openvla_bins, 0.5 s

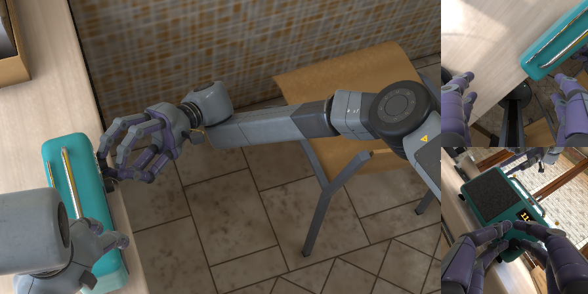R -195 31 1083, -66 48 -59, -15 -84 -51, 1, tips 22 -13 172, 22 7 171, -22 19 175, -22 -21 175. L -202 199 824, -4 43 90, 44 -80 41, 151, tips 22 88 176, 22 -88 176, -22 -88 176, -22 88 176. Camera 1961, 4 -43 -90

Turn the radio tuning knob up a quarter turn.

128 126 128 93 138 121 2 128 128 128 128 128 128 128 128 128 128 128 128 128 128 128 128 128 128 255 128 128 128 128 128 128 128 128 128 128 128 128
